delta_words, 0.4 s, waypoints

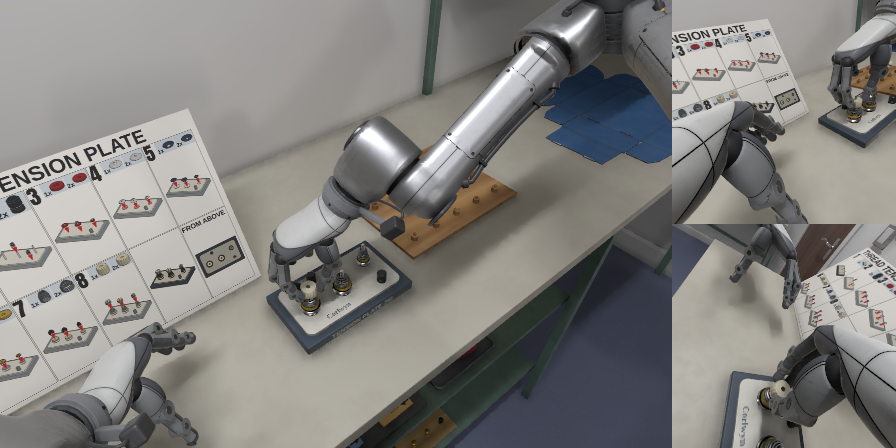R -61 522 427, 1 100 0, -98 1 -19, 18, tips 16 33 134, 26 66 135, 7 68 136, -11 46 60. L -207 523 277, 38 89 26, 31 15 -94, 104, tips 9 10 133, 25 -112 135, 6 -113 135, -11 -113 131. Base. Camera 601, -3 68 73, 100 4 0

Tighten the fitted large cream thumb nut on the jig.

R right 1 away 1 cw 25 tipleft 1 close 15t498506498i499496499m500493497r500500500 L near 1 tipaway 0 B500500500
